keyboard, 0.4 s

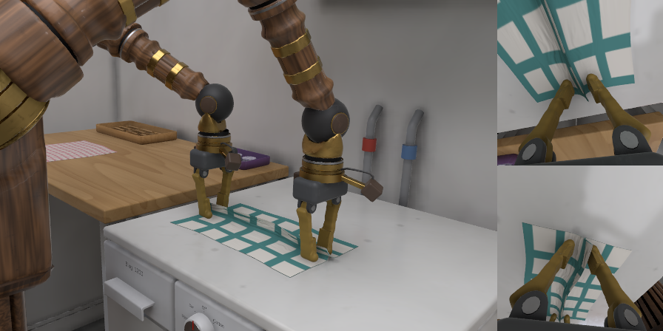R 120 315 716, 0 100 0, -72 0 -69, 21. L -61 315 898, 0 100 1, -72 0 -69, 23. Camera 332, 1 24 97, 100 -3 0

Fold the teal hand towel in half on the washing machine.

R> a1 f1 x13 L> a1 x16
